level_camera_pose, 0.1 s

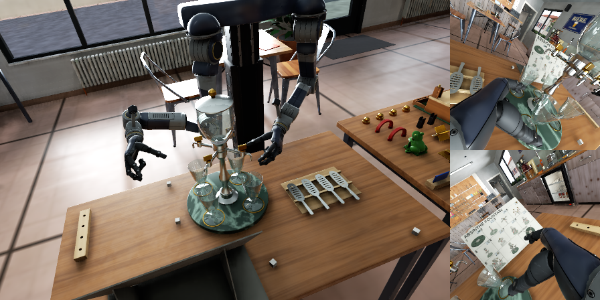R -306 565 687, 78 37 -50, -54 0 -84, 96, tips 15 -11 124, 24 104 125, 6 104 125, -10 40 66, -22 39 59. L 51 642 812, -89 36 -28, -30 0 95, 96, tips 15 12 123, 24 -105 124, 6 -106 125, -10 -40 66, -21 -39 60. Base. Camera 765, -6 61 79, 99 10 0
R424641422578537450446500416096t500500500i500500500m500500500r500500500l500500500 L513660453411536472470500595096t500500500i500500500m500500500r500500500l500500500 B500500500

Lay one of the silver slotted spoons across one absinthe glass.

Rm500499500 L513661453t500498501i500501501m500502501
